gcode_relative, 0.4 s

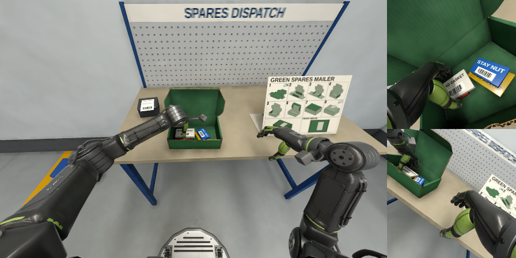R 411 -284 125, 25 22 -94, 93 21 30, 79, tips 15 0 125, 21 94 125, 4 94 125, -13 95 122, -28 96 107. L 576 45 33, 0 -1 -100, -100 1 0, 74, tips 15 -2 125, 21 -91 125, 4 -92 125, -13 -92 122, -27 -91 108. Base. Head 0 45. Camera 104 -1 529, 70 0 -71, 0 -100 0

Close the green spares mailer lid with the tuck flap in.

T1 G91 G1 X0.0 Y0.0 Z0.0 A0.0 B0.0 C0.0 S79.6
T2 G91 G1 X1.2 Y-0.4 Z26.0 A0.0 B-0.2 C0.0 S73.9
